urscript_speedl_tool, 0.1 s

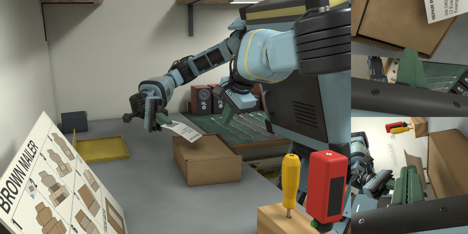R -33 260 978, 49 12 -86, -12 99 7, 0. L 138 242 921, -23 87 44, -39 -50 77, 0. Base. Camera 1230, -1 24 97, 100 3 0

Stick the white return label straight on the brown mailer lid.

speedl(in_tool([-0.051, 0.003, 0.054, 0.05, -0.61, -0.08]), a=5) # right
rq_move(255) # right
speedl(in_tool([0.000, 0.000, 0.000, 0.00, 0.00, 0.00]), a=5) # left
rq_move(254) # left
set_base([0.000, 0.000, 0.00])
